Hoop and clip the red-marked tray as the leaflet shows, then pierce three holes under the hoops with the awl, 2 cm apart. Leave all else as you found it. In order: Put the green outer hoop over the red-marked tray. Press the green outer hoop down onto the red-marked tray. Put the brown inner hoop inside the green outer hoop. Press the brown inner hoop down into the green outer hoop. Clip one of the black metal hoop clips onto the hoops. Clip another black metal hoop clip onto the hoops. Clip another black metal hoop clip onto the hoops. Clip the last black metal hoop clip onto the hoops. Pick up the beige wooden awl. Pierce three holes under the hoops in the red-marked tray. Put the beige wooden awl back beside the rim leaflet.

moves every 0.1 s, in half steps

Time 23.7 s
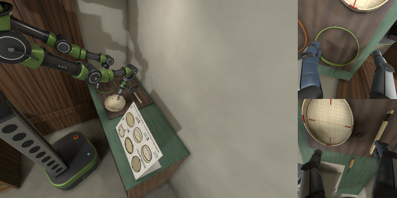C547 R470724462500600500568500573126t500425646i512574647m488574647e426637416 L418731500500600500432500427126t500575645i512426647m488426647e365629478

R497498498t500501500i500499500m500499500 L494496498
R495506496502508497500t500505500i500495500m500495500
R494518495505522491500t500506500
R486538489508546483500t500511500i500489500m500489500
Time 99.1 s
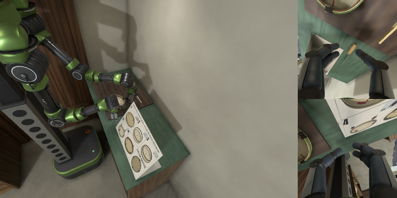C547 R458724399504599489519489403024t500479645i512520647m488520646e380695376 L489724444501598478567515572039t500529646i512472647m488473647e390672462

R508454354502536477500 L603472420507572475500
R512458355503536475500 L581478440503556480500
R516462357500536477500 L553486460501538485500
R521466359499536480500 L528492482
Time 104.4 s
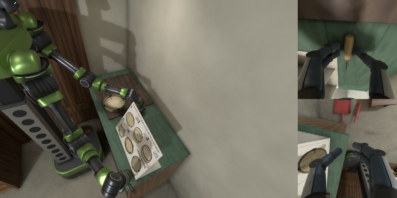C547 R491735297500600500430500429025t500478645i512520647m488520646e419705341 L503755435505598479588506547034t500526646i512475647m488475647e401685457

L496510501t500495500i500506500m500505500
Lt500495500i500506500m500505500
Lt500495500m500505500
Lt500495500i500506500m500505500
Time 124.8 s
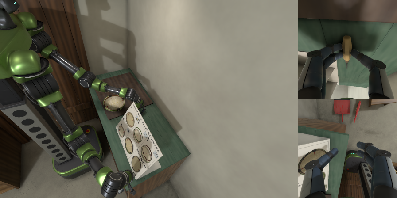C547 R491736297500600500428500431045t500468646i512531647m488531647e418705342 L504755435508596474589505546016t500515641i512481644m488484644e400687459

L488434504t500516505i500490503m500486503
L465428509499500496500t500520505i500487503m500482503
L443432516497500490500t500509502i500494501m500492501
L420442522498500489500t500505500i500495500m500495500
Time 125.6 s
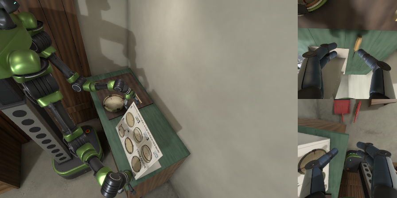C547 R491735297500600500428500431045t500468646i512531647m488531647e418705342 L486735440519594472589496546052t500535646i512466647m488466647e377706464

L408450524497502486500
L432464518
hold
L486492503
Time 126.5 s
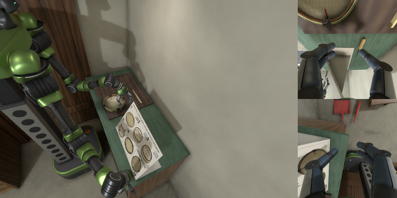C547 R491736297500600500428500431045t500468646i512531647m488531647e418705342 L474728443524592470589492545059t500539646i512463647m488463647e366712467

L495496502
hold
hold
L496498501
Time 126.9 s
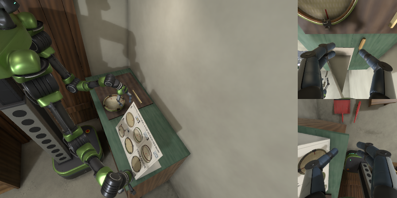C547 R491736297500600500428500431045t500468646i512531647m488531647e418705342 L473728443524592470589492545059t500539646i512463647m488463647e366712467

hold
hold
hold
hold
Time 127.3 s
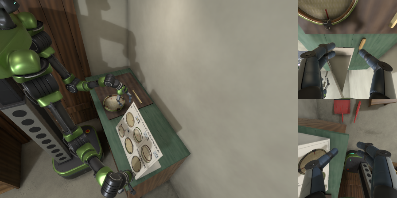C547 R491736297500600500428500431045t500468646i512531647m488531647e418705342 L473728443524592470589492545059t500539646i512463647m488463647e366712467

hold
hold
hold
hold
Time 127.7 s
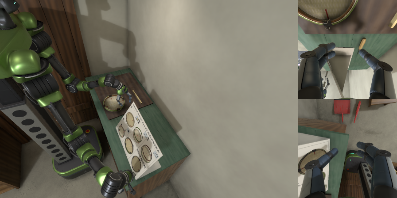C547 R491736297500600500428500431045t500468646i512531647m488531647e418705342 L473728443524592470589492545059t500539646i512463647m488463647e366712467

done
